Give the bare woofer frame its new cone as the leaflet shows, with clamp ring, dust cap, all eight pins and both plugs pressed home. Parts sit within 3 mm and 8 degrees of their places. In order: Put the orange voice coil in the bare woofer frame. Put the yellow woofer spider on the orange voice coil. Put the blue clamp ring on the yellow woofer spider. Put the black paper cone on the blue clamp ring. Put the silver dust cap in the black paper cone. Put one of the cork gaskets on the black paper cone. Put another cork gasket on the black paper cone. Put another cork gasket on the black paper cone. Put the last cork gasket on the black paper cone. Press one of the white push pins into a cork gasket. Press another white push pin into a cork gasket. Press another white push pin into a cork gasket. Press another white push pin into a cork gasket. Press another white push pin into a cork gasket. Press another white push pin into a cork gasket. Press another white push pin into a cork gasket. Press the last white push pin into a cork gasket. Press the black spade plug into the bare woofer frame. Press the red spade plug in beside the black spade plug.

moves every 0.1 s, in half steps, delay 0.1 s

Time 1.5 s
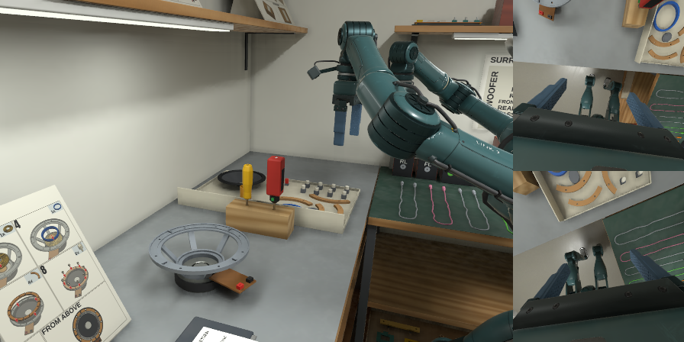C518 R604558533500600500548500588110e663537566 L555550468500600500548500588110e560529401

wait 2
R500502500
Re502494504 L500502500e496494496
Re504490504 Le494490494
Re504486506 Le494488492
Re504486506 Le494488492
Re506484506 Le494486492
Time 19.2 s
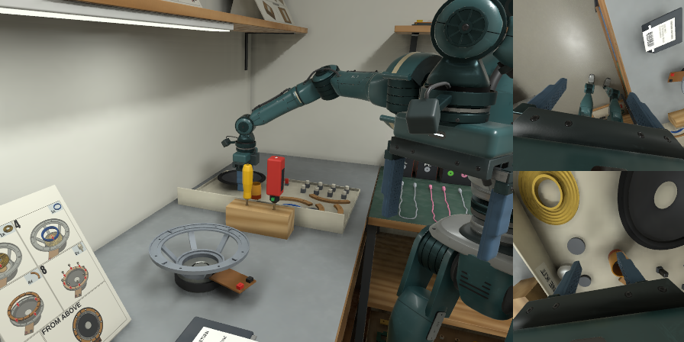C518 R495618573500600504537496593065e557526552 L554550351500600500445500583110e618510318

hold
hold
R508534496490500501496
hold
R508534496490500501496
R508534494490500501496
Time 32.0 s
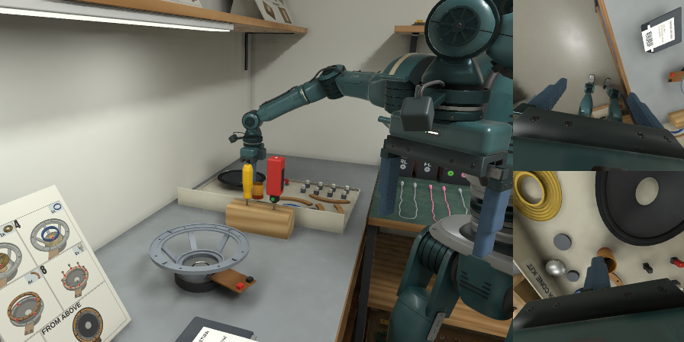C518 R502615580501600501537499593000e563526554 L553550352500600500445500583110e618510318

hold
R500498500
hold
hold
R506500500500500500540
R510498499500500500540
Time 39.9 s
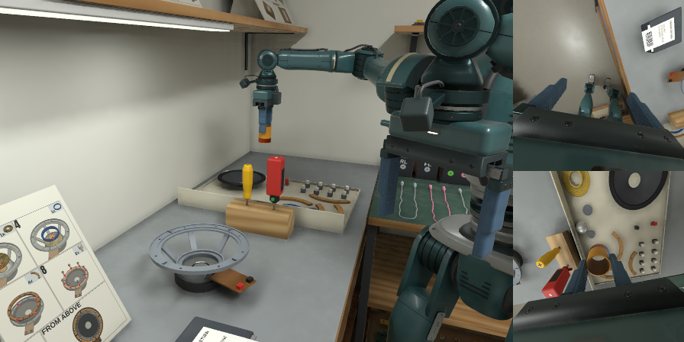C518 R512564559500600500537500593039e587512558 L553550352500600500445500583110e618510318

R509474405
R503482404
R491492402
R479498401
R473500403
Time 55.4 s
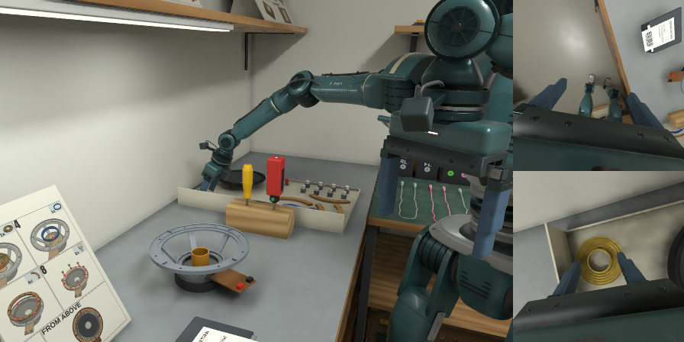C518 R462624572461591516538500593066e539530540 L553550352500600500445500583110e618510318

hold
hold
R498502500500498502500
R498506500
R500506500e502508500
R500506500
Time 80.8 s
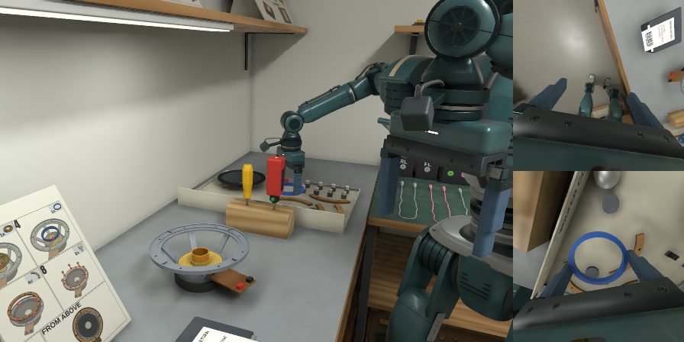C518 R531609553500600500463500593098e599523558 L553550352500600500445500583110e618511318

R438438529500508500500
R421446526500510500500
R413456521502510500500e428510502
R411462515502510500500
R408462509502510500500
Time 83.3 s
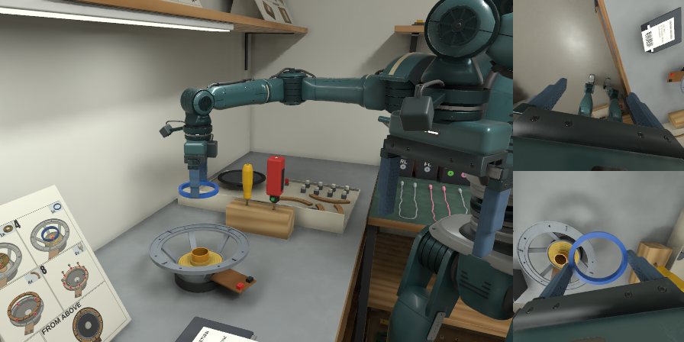C518 R469588481500600500506500600098e528528529 L553550352500600500445500583110e618511318

R511520405500504500500
R513528409500504500500
R513536413500504500500e473512447
R510548435500504500500
R506556460
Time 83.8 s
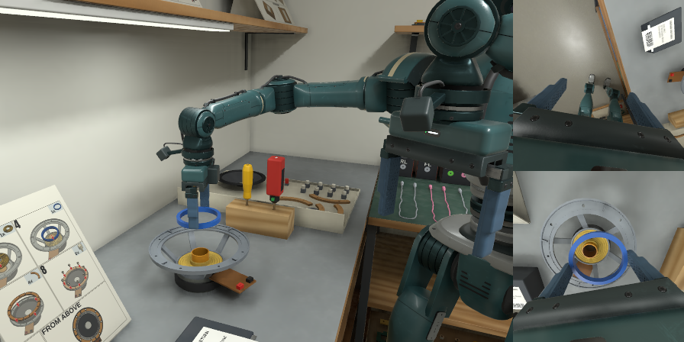C518 R472596456500600500510500600098e520532515 L553550352500600500445500583110e618511318

R503556482498502500500
R500546494
R500532500
R502518500
hold
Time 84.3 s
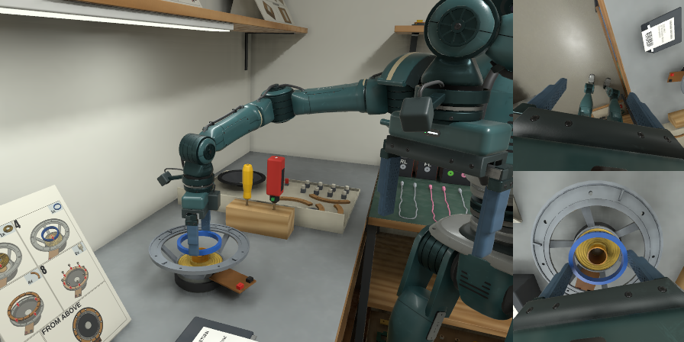C518 R473608452500600500511500599098e519537510 L553550352500600500445500583110e618511318

hold
R500500500
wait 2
R500502500
R500508500
R500512498
R502512498
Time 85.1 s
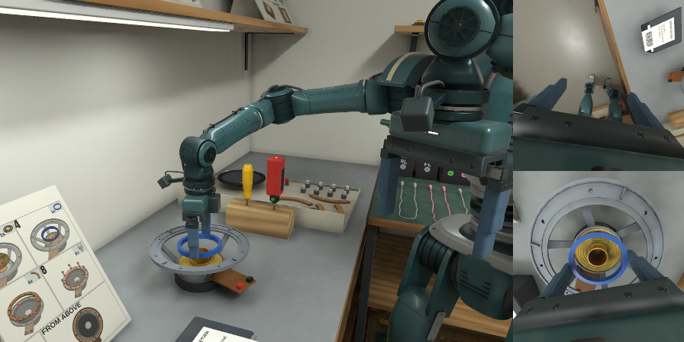C518 R473610452500600500511500599098e519537510 L553550352500600500445500583110e618511318

R502512500
R500512500
R498510498
R498510498
R500512500
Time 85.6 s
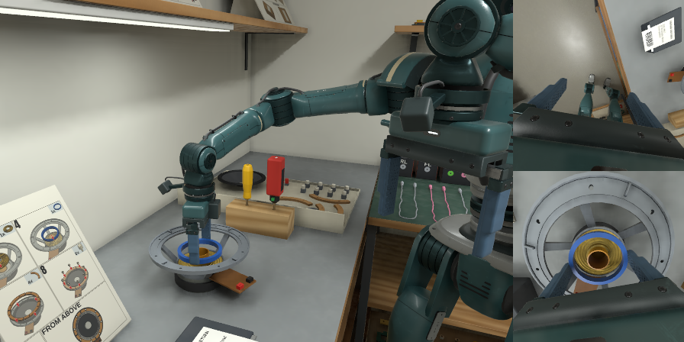C518 R473613451500600500511500599098e518539509 L553550352500600500445500583110e618511318

R502512500
R502512500
R500510500
R500508500
R500508500
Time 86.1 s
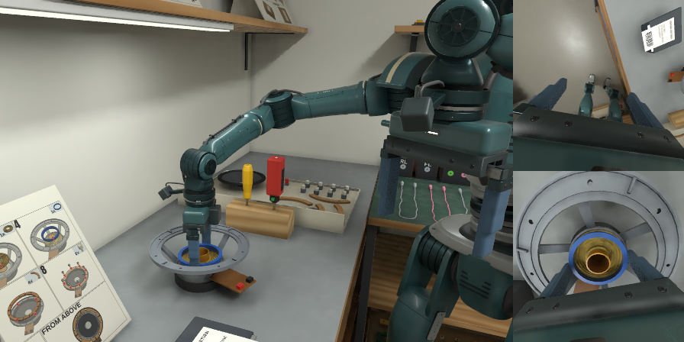C518 R473616452500600500511500599098e518540508 L553550352500600500445500583110e618511318

hold
hold
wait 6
R498502500
hold
hold
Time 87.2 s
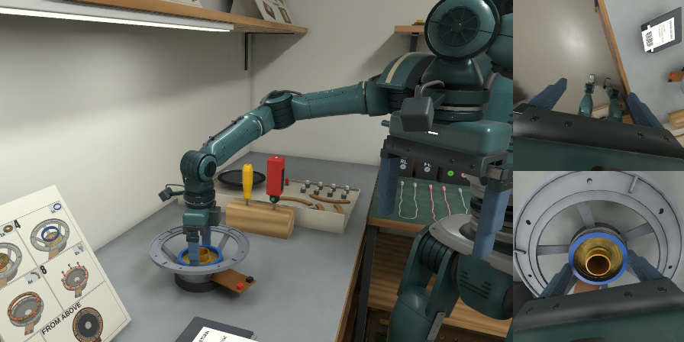C518 R473617452500600500511500599098e518540508 L553550352500600500445500583110e618511318

R500502500
hold
R500502500
R500502500
R500504500
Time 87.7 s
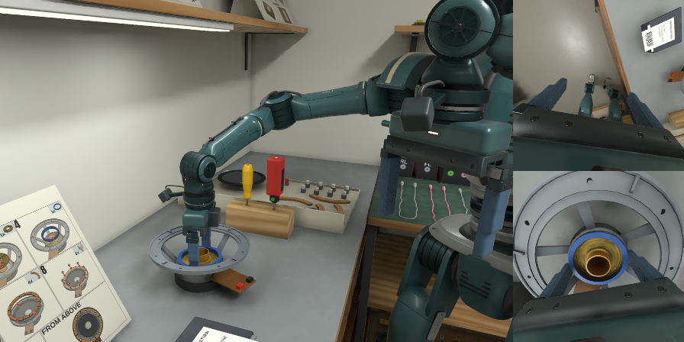C518 R473618452500600500511500599098e518541507 L553550352500600500445500583110e618511318

hold
R498502500
R498504500e498494500
R500506500
R500500500
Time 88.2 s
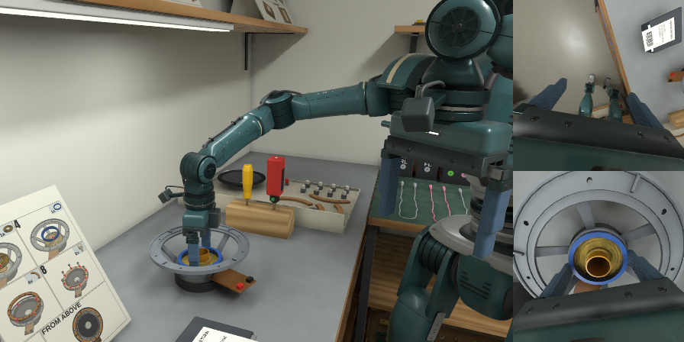C518 R473618451500600500511500599098e518540507 L553550352500600500445500583110e618511318

hold
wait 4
R498502500
R498504500
R498506500
R498508500
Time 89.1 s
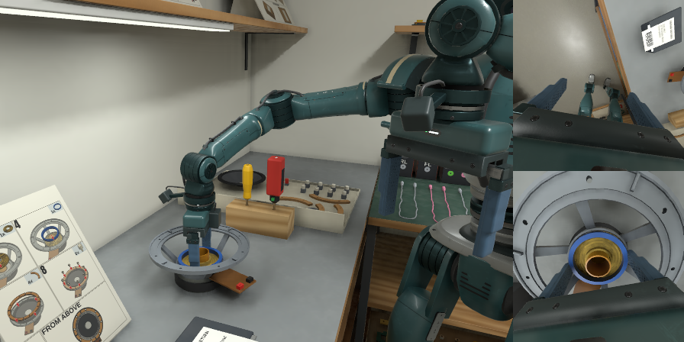C518 R473618452500600500511500599098e518540507 L553550352500600500445500583110e618511318

hold
hold
hold
hold
hold
R498506500
R498502500
R498500500
R498496500
hold
R496494500
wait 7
R500500500
hold
hold
hold
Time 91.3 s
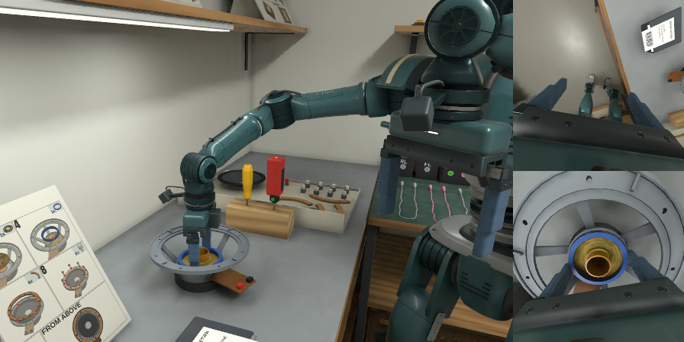C518 R473618452500600500511500599098e518540508 L553550352500600500445500583110e618511318

R500500500500500500514
hold
hold
hold
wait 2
R500486500
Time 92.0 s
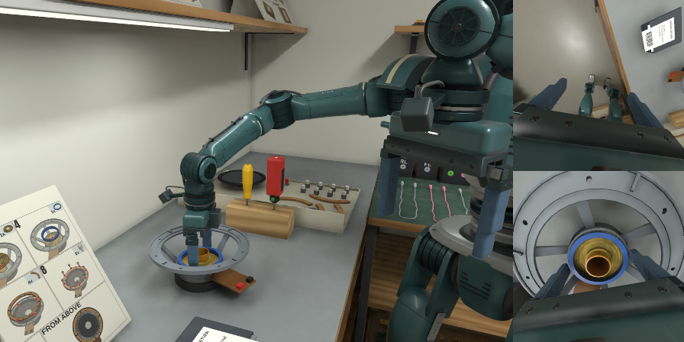C518 R473618452500600500511500599110e518540508 L553550352500600500445500583110e618511318

R498470500
R498452498
R498440502
R497434524500494500500
R496432544500488500500
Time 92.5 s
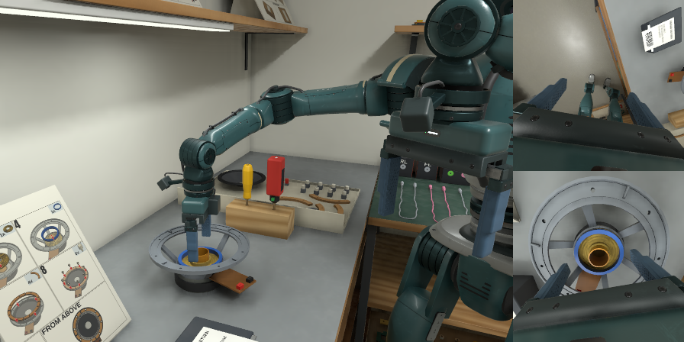C518 R473609452500600500511500599110e518537510 L553550352500600500445500583110e618511318

R493444556502488500500
R493462552502492500500
R496482530
R499496510
hold
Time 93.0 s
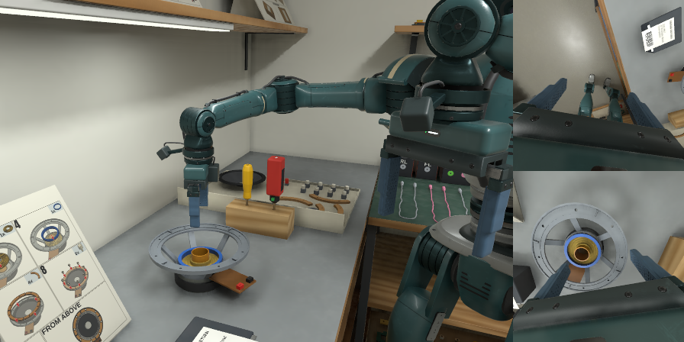C518 R472596463500600500503500600110e522532519 L553550352500600500445500583110e618511318

hold
R499496512500498500460
R495492526502496500460
R494486542502494500460
R493482556502494500460
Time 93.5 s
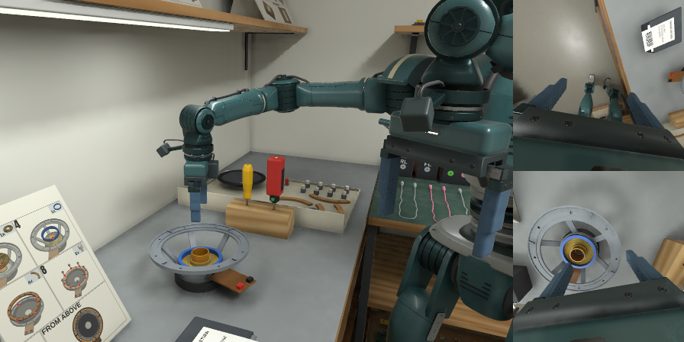C518 R471595467500600501501499600092e523532520 L553550352500600500445500583110e618511318

R490476575504492502460
R489472591506488502460
R492472601506488500462
R496476602506488500500
R502480600506486500500
